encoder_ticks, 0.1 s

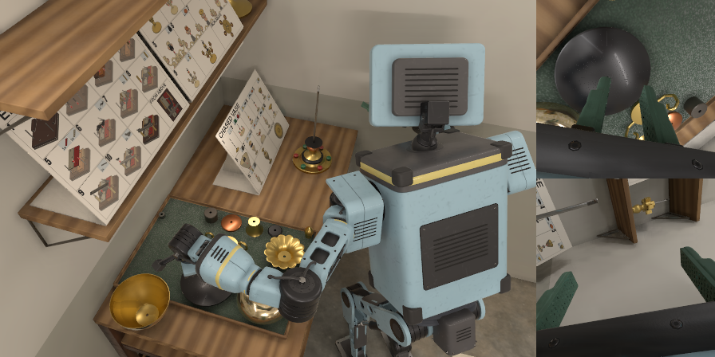R joints 63 26 -33 138 18 -34 -60, 477 -34 341, 62 70 34, -23 -25 94, 110. L joints 108 140 -80 100 109 -76 49, 126 712 159, 29 4 -96, 96 -3 29, 32. Torso joints 366. Base. Camera -591 700 1274, 64 -21 -74, -32 -95 -1
2764,2340,1677,3619,2251,1657,1369,110,3274,3637,1138,3189,3283,1187,2604,32,366,0,0,2048

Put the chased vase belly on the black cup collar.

2762,2339,1677,3619,2250,1658,1369,110,3291,3642,1122,3100,3294,1168,2602,32,367,0,0,2048
